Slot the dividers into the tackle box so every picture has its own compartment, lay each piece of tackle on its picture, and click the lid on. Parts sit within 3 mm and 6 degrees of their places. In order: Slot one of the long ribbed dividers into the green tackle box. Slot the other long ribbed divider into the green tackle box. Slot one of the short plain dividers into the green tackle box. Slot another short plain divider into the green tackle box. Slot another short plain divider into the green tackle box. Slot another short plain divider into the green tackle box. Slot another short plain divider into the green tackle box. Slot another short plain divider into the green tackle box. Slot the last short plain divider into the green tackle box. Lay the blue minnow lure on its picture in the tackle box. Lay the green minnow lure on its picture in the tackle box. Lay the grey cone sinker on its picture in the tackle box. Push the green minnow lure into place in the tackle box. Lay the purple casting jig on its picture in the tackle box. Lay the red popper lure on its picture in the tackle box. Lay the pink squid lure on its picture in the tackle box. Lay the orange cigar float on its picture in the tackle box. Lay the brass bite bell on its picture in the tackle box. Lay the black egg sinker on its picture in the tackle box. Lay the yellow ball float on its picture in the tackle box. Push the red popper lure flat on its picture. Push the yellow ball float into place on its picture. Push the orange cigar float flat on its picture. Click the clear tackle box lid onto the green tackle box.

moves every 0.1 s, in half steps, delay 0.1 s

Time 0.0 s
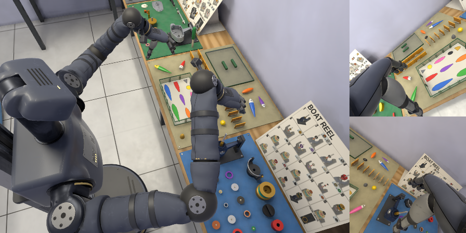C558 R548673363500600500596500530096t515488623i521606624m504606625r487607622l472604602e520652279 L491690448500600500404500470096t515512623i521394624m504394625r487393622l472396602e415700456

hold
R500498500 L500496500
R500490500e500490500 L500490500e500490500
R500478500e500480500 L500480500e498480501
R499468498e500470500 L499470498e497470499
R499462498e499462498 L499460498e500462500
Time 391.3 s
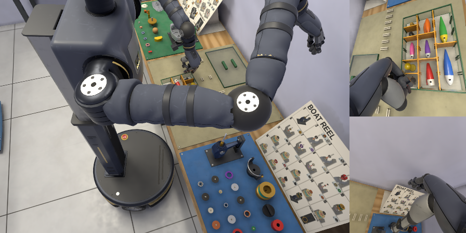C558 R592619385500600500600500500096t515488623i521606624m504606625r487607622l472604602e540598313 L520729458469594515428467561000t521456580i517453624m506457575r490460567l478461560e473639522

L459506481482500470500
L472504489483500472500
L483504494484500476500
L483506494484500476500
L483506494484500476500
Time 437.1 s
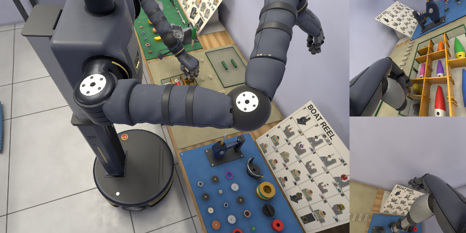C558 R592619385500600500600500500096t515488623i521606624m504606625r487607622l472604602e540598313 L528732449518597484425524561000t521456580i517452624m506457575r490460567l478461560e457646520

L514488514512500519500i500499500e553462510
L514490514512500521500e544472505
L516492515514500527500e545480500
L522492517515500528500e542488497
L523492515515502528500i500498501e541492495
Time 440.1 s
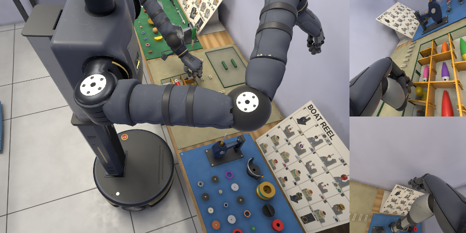C558 R592619385500600500600500500096t515488623i521606624m504606625r487607622l472604602e540598313 L532733447521596482425527561000t521456580i518452625m506457575r490460567l478461560e460648519

L498512501502498499500
L496522501
L496522501
L500514500
L502508499
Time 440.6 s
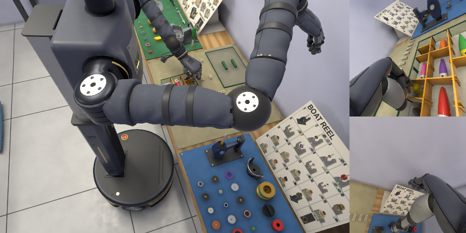C558 R592619385500600500600500500096t515488623i521606624m504606625r487607622l472604602e540598313 L532737448521596483425527560000t521456580i518452625m506457575r490460567l478461560e458651518

L502504499
L500504500
hold
hold
Li499500500
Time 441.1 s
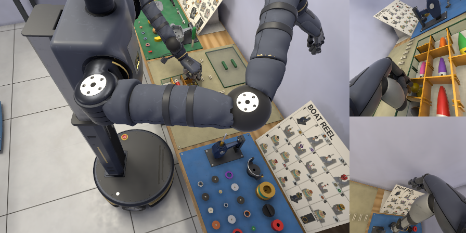C558 R592619385500600500600500500096t515488623i521606624m504606625r487607622l472604602e540598313 L532738448521596483425527560000t521456580i518452625m506457575r490460567l478461560e458652517

hold
hold
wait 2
L498502501
L496502501
L494500502
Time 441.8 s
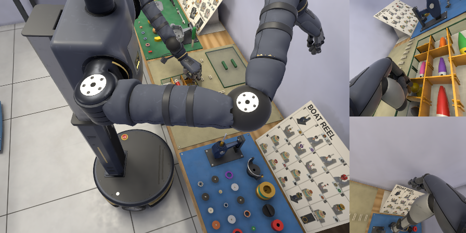C558 R592619385500600500600500500096t515488623i521606624m504606625r487607622l472604602e540598313 L532738448521596483425527560000t521456580i517452625m506457575r490460567l478461560e458652517

L494500502
L494500502
L496502501
L496502501
L496502501
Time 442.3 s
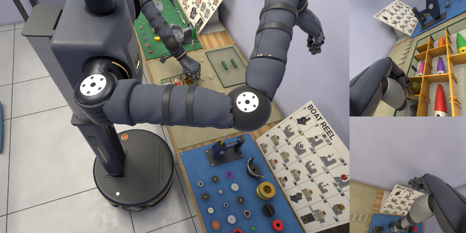C558 R592619385500600500600500500096t515488623i521606624m504606625r487607622l472604602e540598313 L531738448521596483425527560000t521456580i517452625m506457575r490460567l478461560e457652517

L494502502
hold
L498500501
L500498500
L500496500
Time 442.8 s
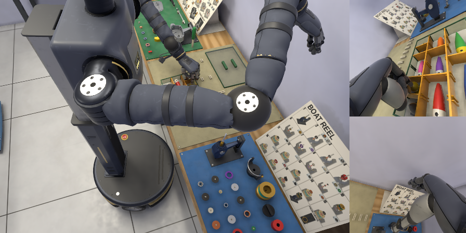C558 R592619385500600500600500500096t515488623i521606624m504606625r487607622l472604602e540598313 L530738448521596483425527560000t521456580i517452625m506457575r490460567l478461560e456652517

L500494500
L500490500
L500482500
L502474499
L504474500503502507500
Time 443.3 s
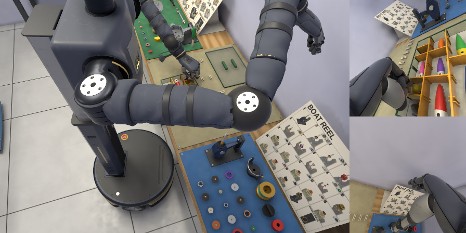C558 R592619385500600500600500500096t515488623i521606624m504606625r487607622l472604602e540598313 L530735449521596483425527560000t521456580i517452625m506457575r490460567l478461560e456650518

L510480505508502516500
L515484511512500519500
L514488514512500521500
L512490515514500525500
L515490518517500528500
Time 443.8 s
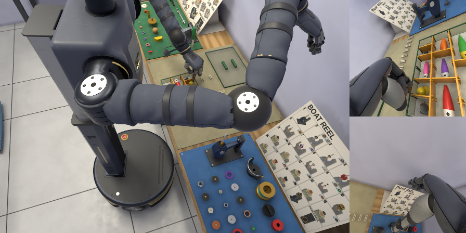C558 R592619385500600500600500500096t515488623i521606624m504606625r487607622l472604602e540598313 L532731451508599490423513562000t521456580i517452625m506457575r490460567l478461560e470639522

L518492519517502528500
L520494518516502530500
L522496519517500534500
L523498521519500533500
L519498516516502526500
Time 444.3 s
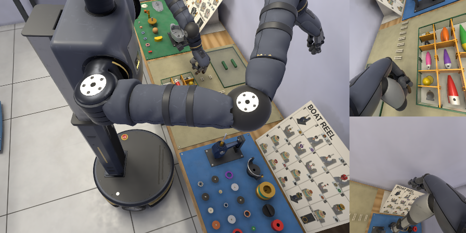C558 R592619385500600500600500500096t515488623i521606624m504606625r487607622l472604602e540598313 L536729457481598506424482562000t521456580i517452625m506457575r490460567l478461560e482636521

L512498510511502517500
L506500504505500509500
hold
hold
L502498499499500498500
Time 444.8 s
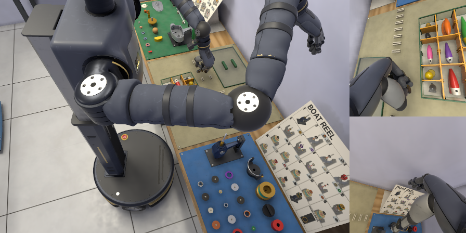C558 R592619385500600500600500500096t515488623i521606624m504606625r487607622l472604602e540598313 L538729460467593514428466561000t521456580i517452625m506457575r490460567l478461560e488637518

L507500497495506493500
L518502497491512486500
L533502498483522479500
L540504498479530472500
L515506494477530472500
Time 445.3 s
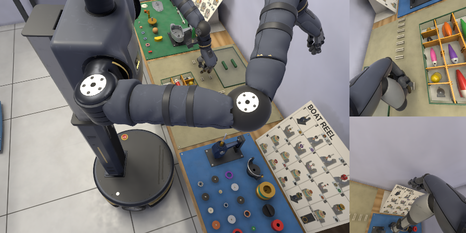C558 R592619385500600500600500500096t515488623i521606624m504606625r487607622l472604602e540598313 L544729459481598509433480572000t521456580i517452625m506457575r490460567l478461560e487637519

L481508490476526475500
L465510487476526477500
L461510487476526477500e453518507
L458510490475524479500e446526505
L456508491476524481500e447530501
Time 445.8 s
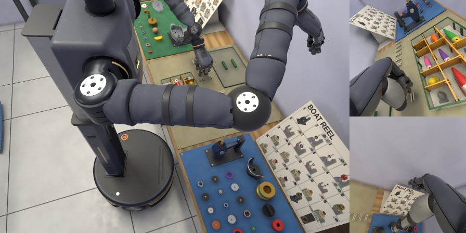C558 R592619385500600500600500500096t515488623i521606624m504606625r487607622l472604602e540598313 L539732455502599489452511587000t521456580i517452625m506457575r490460567l478461560e480639520

L467506491480520486500e461524498
L476506492484516491500e477520496
L488504496491508493500
hold
hold
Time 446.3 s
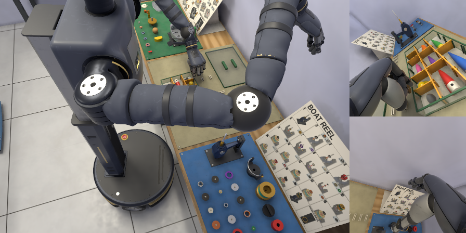C558 R592619385500600500600500500096t515488623i521606624m504606625r487607622l472604602e540598313 L533733453510596474465528590000t521456580i517452625m506457575r490460567l478461560e470644520

hold
L497514499
L497528497501502502500
L497528497
L499516498500500500500
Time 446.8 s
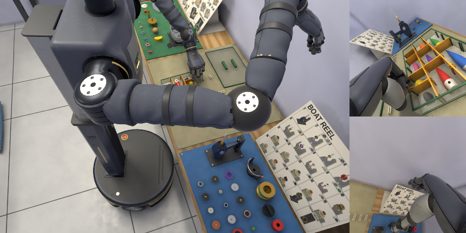C558 R592619385500600500600500500096t515488623i521606624m504606625r487607622l472604602e540598313 L532737453509596474466527590000t521456580i517452625m506457575r490460567l478461560e471647519

L500510500
L500506500
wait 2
L500500500
L497500499
L496500500
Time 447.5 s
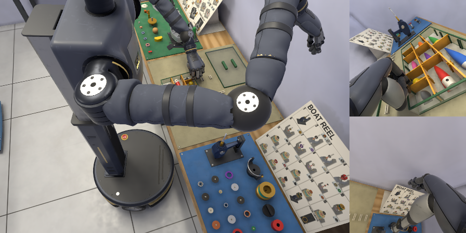C558 R592619385500600500600500500096t515488623i521606624m504606625r487607622l472604602e540598313 L532739453509596474466527590000t521456580i517452625m506457575r490460567l478461560e471648518

L496500500
L496500500
L496500500
L495500498
hold
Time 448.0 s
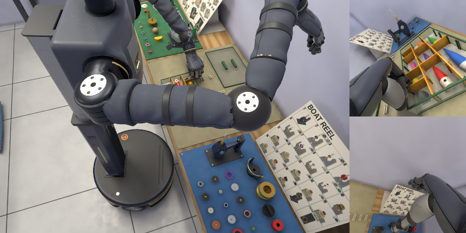C558 R592619385500600500600500500096t515488623i521606624m504606625r487607622l472604602e540598313 L531739453509596474466527590000t521456580i517452625m506457575r490460567l478461560e470648519

L497498497
L495498498
hold
L497500499
L499500498
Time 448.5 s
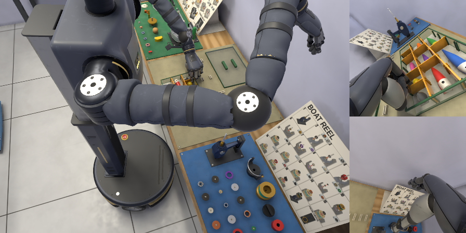C558 R592619385500600500600500500096t515488623i521606624m504606625r487607622l472604602e540598313 L530739452509596474466527590000t521456580i517452625m506457575r490460567l478461560e470648519

L499500496
L499500496
L497500497
hold
hold
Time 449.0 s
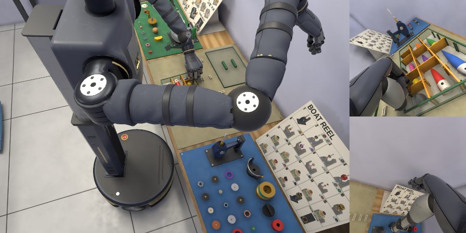C558 R592619385500600500600500500096t515488623i521606624m504606625r487607622l472604602e540598313 L529739451509596474466527590000t521456580i517452625m506457575r490460567l478461560e469648519

hold
L501500502
L501496502
L501494502
L500490500
L500486500
L502476499
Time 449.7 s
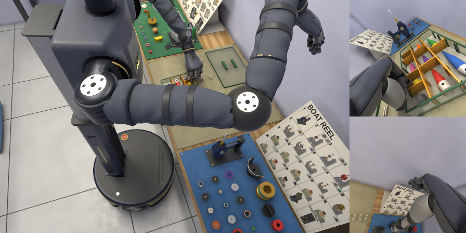C558 R592619385500600500600500500096t515488623i521606624m504606625r487607622l472604602e540598313 L530737452509596474466527590000t521456580i517452625m506457575r490460567l478461560e469646519

L504470499503500501500
L510472498514500508500
L520476497525502516500
L531480497534502521500
L535486497538500522500
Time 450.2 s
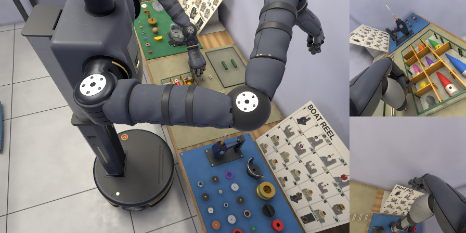C558 R592619385500600500600500500096t515488623i521606624m504606625r487607622l472604602e540598313 L533730452500600490465509593000t521456580i517452625m506457575r490460567l478461560e477640521

L536490499541500523500
L537494501541500523500e567514474
L537498501539500519500
L528498500530500517500
L519500499519500512500
